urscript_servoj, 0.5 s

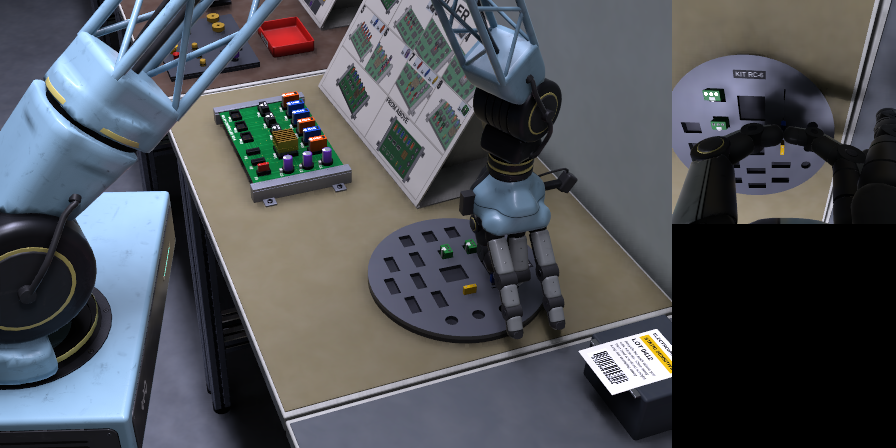R joints -27 43 5 109 -10 30 115, 605 310 39, 1 -3 -100, 25 -97 4, 0, tips 0 -13 158, 30 119 162, 0 9 160, -30 120 160. Torso joints 581. Camera 346 -684 919, 2 79 -62, 100 -3 0
servoj([-0.4697, 0.7440, 0.0802, 1.8970, -0.1820, 0.5163, 2.0052])
rq_move(255)
set_thumb([0.000, -0.013, 0.158])
set_index([0.030, 0.119, 0.162])
set_middle([0.000, 0.009, 0.160])
set_ring([-0.030, 0.120, 0.160])
set_torso([0.581])

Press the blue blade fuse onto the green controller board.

servoj([-0.4674, 0.7066, 0.0842, 1.9000, -0.1723, 0.5507, 1.9965])
set_thumb([0.000, -0.009, 0.156])
set_index([0.030, 0.105, 0.172])
set_middle([0.000, 0.004, 0.157])
set_ring([-0.030, 0.105, 0.171])
